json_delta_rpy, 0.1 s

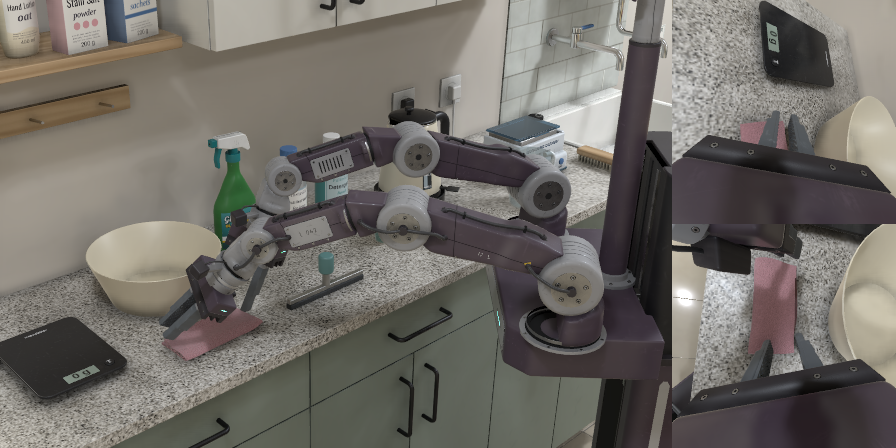R 655 6 926, 34 20 -92, 86 -46 23, 40. L 760 123 929, 68 -5 -73, 39 -81 43, 18. Camera 378 1566 1841, 5 -90 -43, -100 -6 0

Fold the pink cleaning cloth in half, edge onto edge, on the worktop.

{"right": {"position": {"x": -7.5, "y": 1.6, "z": 17.2}, "rotation": {"roll": -0.1, "pitch": 0.3, "yaw": 0.0}, "grip": 0.43}, "left": {"position": {"x": -5.6, "y": 2.4, "z": 17.3}, "rotation": {"roll": 0.0, "pitch": 0.5, "yaw": -0.3}, "grip": 0.33}}
